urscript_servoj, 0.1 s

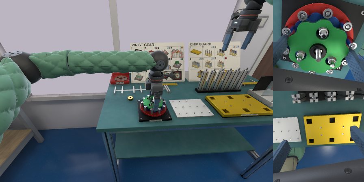R joints -3 115 16 98 117 -97 14, 613 -643 299, 0 0 -100, 0 -100 0, 110. L joints 99 9 -89 107 98 -89 -2, 577 -217 63, 0 0 -100, -98 17 0, 104. Torso joints 445. Base. Camera 147 -27 424, 82 -19 -54, -23 -97 0
servoj([-0.0495, 2.0136, 0.2727, 1.7181, 2.0387, -1.6967, 0.2507]) # right
rq_move(0) # right
servoj([1.7247, 0.1507, -1.5612, 1.8672, 1.7152, -1.5570, -0.0286]) # left
rq_move(13) # left
set_torso([0.445])
set_base([0.000, 0.000, 0.0000])

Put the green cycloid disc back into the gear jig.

servoj([1.7215, 0.1487, -1.5635, 1.8660, 1.7125, -1.5562, -0.0283]) # left
rq_move(0) # left
set_base([0.000, 0.000, 0.0001])
